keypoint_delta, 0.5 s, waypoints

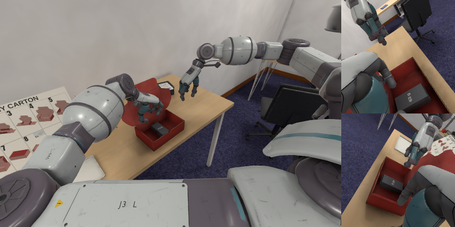R 96 486 772, 0 100 0, -83 0 -56, 30, tips 22 23 153, 22 93 155, 9 54 93. L -99 515 613, 0 100 1, -71 1 -71, 32, tips 24 -22 137, 24 -95 139, 9 -54 93. Base. Camera 1480, 0 62 78, 100 1 0

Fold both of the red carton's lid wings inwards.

R500500500t500501500i500500500m500500499 L443453445505500502498500496t500500500i500500500m500500500 B500500500
